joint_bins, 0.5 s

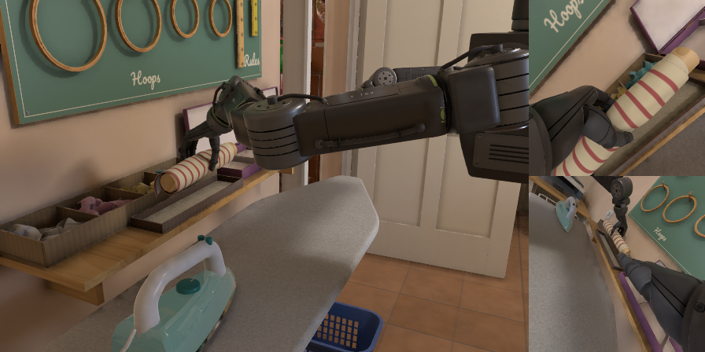R joints 47 79 -53 114 102 -40 -28, 482 -260 1083, 16 19 -97, 62 74 25, 25, tips 47 87 62, 23 121 81, 4 129 86, -15 121 82, -34 103 71. L joints 76 27 -77 80 41 -68 57, 674 101 1073, 12 0 -99, -99 0 -12, 38, tips 15 -14 105, 18 -65 106, 3 -65 105, -11 -63 102, -23 -60 92. Torso joints 826. Base. Camera 37 911 1366, 48 -82 -30, -87 -50 0

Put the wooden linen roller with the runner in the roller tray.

127 128 127 127 128 130 127 80 128 128 128 128 128 128 128 128 128 128 128 128 128 128 128 122 119 124 105 123 144 127 75 128 128 128 128 128 128 128 128 128 128 128 128 128 128 128 131 128 128 128
